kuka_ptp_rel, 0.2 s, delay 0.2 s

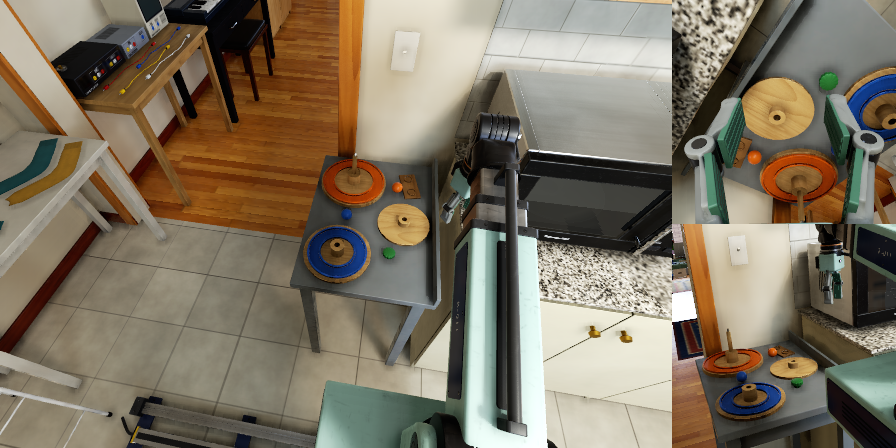R joints 3 102 30 42 0 -102 -41, 569 -26 282, -1 0 -100, -61 79 0, 60. Torso joints 693. Camera 28 182 895, 59 10 -80, 17 -99 0

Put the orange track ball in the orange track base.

PTP_REL {A1 -2.17, A2 -1.39, A3 14.7, A4 14.5, A5 0.16, A6 0.95, A7 -5.35}
